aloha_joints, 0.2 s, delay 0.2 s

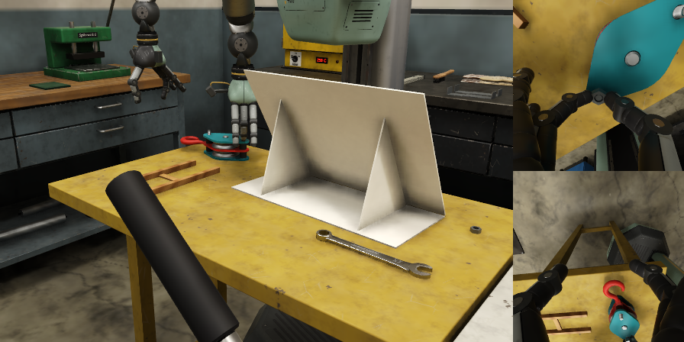R joints 109 54 -122 116 -71 3 -50, 462 -298 1002, 0 0 -100, -94 -33 0, 72, tips 0 -46 145, 23 103 129, 0 44 147, -23 102 129. L joints 106 -8 -126 123 -49 -5 -79, 295 -24 932, 0 0 -100, -39 -92 0, 11, tips 0 16 144, 23 -79 145, 0 -14 146, -23 -79 145. Torso joints 834. Base. Camera 864 1139 1263, -44 -84 -32, -89 46 0
[1.857, -0.143, -2.191, 2.139, -0.864, -0.087, -1.383, 0.09, 0.000, 0.016, 0.144, 0.023, -0.079, 0.145, 0.000, -0.014, 0.146, -0.023, -0.079, 0.145, 1.903, 0.951, -2.128, 2.024, -1.233, 0.046, -0.880, 0.57, 0.000, -0.046, 0.145, 0.023, 0.103, 0.129, 0.000, 0.044, 0.147, -0.023, 0.102, 0.129, 0.834, 0.000, 0.000, 0.000]

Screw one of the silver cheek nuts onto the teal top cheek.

[1.852, -0.144, -2.186, 2.132, -0.873, -0.082, -1.901, 0.00, 0.000, 0.004, 0.140, 0.023, -0.078, 0.145, 0.000, 0.004, 0.138, -0.023, -0.079, 0.145, 1.902, 0.952, -2.129, 2.024, -1.232, 0.044, -0.881, 0.57, 0.000, -0.046, 0.145, 0.023, 0.102, 0.129, 0.000, 0.044, 0.147, -0.023, 0.103, 0.130, 0.834, 0.000, 0.000, 0.000]
